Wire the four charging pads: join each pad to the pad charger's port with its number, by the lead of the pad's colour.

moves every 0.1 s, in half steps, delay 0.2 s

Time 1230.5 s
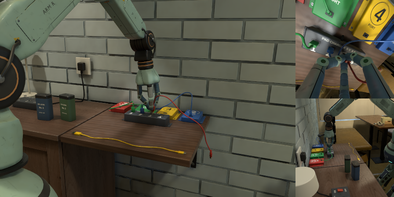C515 R504575489514599498591486460002t500494645i509503647m490504646e455465430

hold
hold
hold
hold
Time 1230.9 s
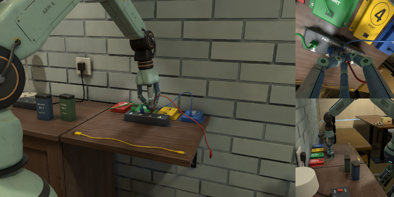C515 R504575489514599498591486460002t500494645i509503647m490504646e455465430

R500502500
R500504500
hold
hold
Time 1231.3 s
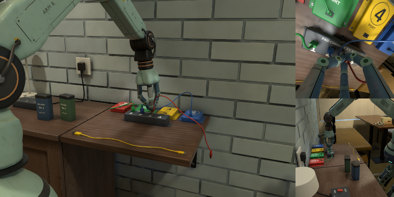C515 R504575489514599498591486460002t500494645i509503647m490504646e455465430

R499502502
R499504502
R500504500
hold
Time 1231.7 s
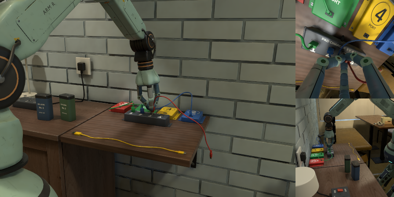C515 R504576489514599498591486460001t500494645i509503647m490504646e456465430

R500504500
hold
hold
hold
